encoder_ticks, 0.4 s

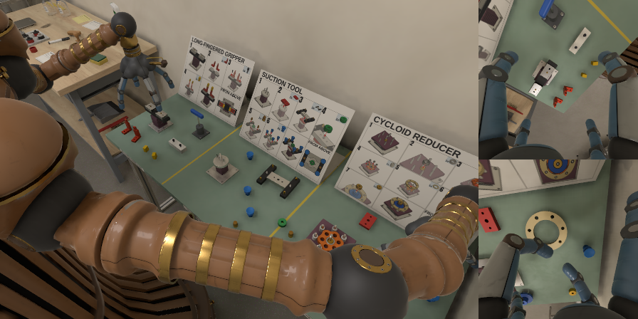R joints 56 88 -114 62 100 -68 137, 751 -600 75, -1 0 -100, -68 -74 0, 33, tips 0 -27 162, 146 0 158, 0 26 162, -142 0 161. L joints -89 -61 98 133 73 -115 126, 449 446 214, 0 0 -100, 0 -100 0, 195, tips 0 110 179, 110 0 179, 0 -110 179, -110 0 179. Torso joints 428. Base. Camera 184 -621 900, 37 57 -73, 81 -59 -6
2683,3048,745,2752,3187,1279,3607,33,0,-27,162,146,0,158,0,26,162,-142,0,161,1034,1353,3168,3560,2875,739,3481,195,0,110,179,110,0,179,0,-110,179,-110,0,179,428,0,0,2048

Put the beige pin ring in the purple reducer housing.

2672,2996,743,2709,3158,1305,3592,32,0,-26,162,146,0,158,0,26,163,-145,0,159,1034,1353,3168,3560,2875,740,3481,195,0,110,179,110,0,179,0,-110,179,-110,0,179,428,0,0,2048
